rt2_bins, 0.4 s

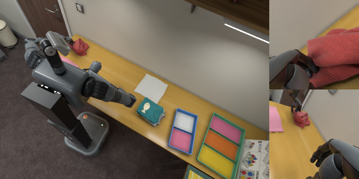R 372 9 1004, 0 0 -100, 87 50 0, 34, tips 17 22 124, 26 72 124, 6 72 124, -15 72 121. L 628 506 840, 1 0 -100, -100 6 -1, 33, tips 17 -22 123, 26 -72 124, 6 -71 124, -15 -72 121. Base. Camera -284 -513 2115, 50 11 -86, 40 -91 11

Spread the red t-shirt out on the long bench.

0 128 128 128 128 128 128 165 128 128 128 128 128 128 128 128 128 128 128 128 128 128 126 128 128 128 179 129 124 127 128 131 128 128 130 128 129 131 128 128 128 128
